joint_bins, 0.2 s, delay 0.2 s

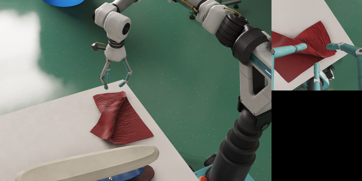R joints 114 79 -110 107 -87 87 6, 451 -387 116, 0 1 -100, -93 -36 0, 54, tips 0 -34 199, 29 17 199, -29 17 199. Torso joints 278. Base. Camera 1145 724 1336, -43 -58 -69, -86 49 12

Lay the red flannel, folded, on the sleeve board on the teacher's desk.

126 130 129 128 127 127 156 85 128 128 128 128 128 128 128 128 128 128 128 128 128
